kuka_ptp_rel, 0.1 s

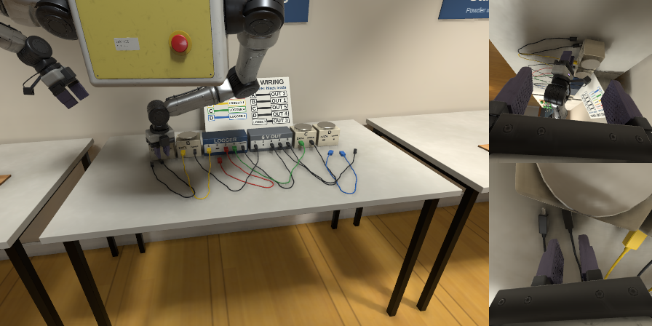R joints 54 -4 -112 94 41 -74 74, 277 143 799, 15 11 -98, 61 -79 0, 24. L joints 39 111 -76 140 104 -38 -66, 222 384 1029, 8 -46 -88, 99 17 0, 94. Torso joints 431. Base. Camera -706 -210 1270, 88 3 -47, 2 -100 -2

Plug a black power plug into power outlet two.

R: PTP_REL {A1 0.06, A2 0.00, A3 -0.22, A4 -0.02, A5 0.01, A6 0.17, A7 0.14}
R: GRIP(24.4)
L: PTP_REL {A1 0.02, A2 0.05, A3 0.05, A4 0.09, A5 0.03, A6 -0.03, A7 0.06}
